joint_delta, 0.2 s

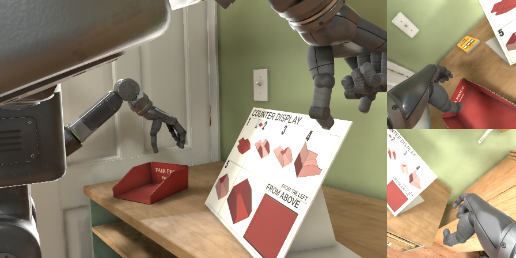R joints 88 94 -67 132 80 -64 32, 376 -344 1154, 17 3 -98, 97 17 18, 40, tips 15 9 115, 15 85 116, 6 44 75, -10 40 66, -22 39 60. L joints 9 43 18 113 48 -86 2, 434 426 999, 9 -1 -100, -100 4 -9, 70, tips 15 -4 124, 21 -89 125, 4 -89 125, -13 -90 122, -27 -90 109. Torso joints 356. Base. Camera 16 -682 1202, 41 90 -13, 91 -42 -3

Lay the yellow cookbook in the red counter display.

R500500500500500500500499t500500500i500500500m500500500r500500500l500500500 L454504553517506495500501t500500500i500500500m500500500r500500500l499499499 B501500478
